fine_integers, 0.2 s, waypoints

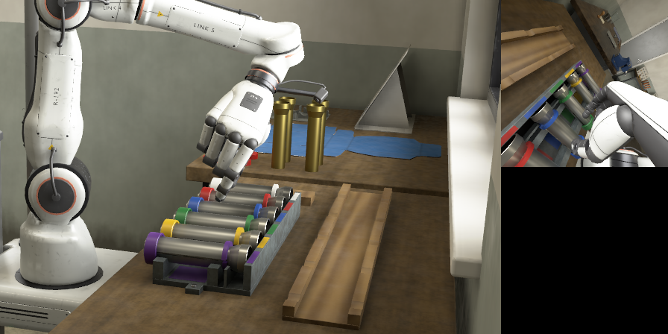R 388 33 100, -34 6 -94, 1 -100 -7, 33, tips 21 29 177, 21 105 178, 9 62 105, -14 57 94, -30 55 85. Camera 750 -1450 495, -20 95 -23, 97 22 5
38764,3265,10044,-30269,-412,5256,3296,2107,2892,17675,2121,10477,17792,890,6158,10514,-1414,5741,9366,-3037,5539,8472

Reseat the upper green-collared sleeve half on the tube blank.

38766,2205,10029,-30280,-403,5267,3152,2122,2956,17677,2107,10421,17785,833,6212,10538,-1419,5843,9280,-3034,5566,8452
